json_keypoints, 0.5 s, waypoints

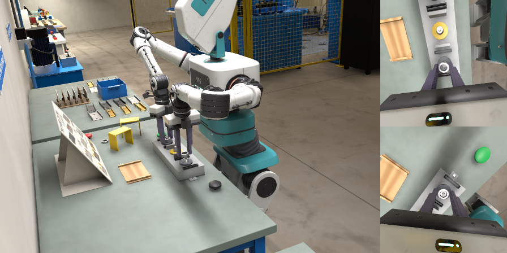R 282 -109 920, 0 0 -100, -86 -52 0, 42. L 281 123 945, 1 -9 -100, -100 -2 -1, 33. Base. Camera 715 1454 1606, -31 -88 -37, -93 36 -8
{"right": {"points": [282.5, -109.2, 1039.7, 309.1, -92.8, 919.8, 255.9, -124.9, 919.7]}, "left": {"points": [279.7, 133.5, 1064.3, 254.5, 122.5, 944.6, 307.4, 123.7, 945.0]}, "base": [0.0, 0.0, 0.000]}

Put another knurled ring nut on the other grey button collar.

{"right": {"points": [282.6, -108.8, 1039.7, 309.1, -92.3, 919.7, 255.9, -124.5, 919.6]}, "left": {"points": [277.7, 132.3, 1053.0, 257.1, 120.9, 933.5, 298.9, 121.7, 933.5]}, "base": [0.1, 0.0, 0.000]}
